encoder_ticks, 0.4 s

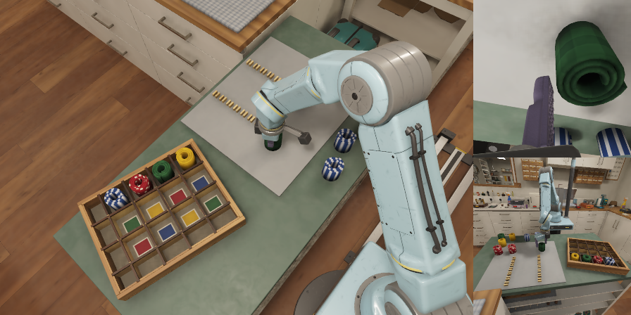R joints 29 42 14 106 -28 39 -42, 536 -162 71, 0 0 -100, 48 -88 0, 66. Torso joints 527. Base. Camera 259 210 910, 34 -29 -89, -75 -66 -7
2377,2529,2211,3258,1730,2490,1574,66,527,0,0,2048

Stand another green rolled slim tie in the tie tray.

2377,2538,2207,3255,1730,2481,1576,66,527,0,0,2048
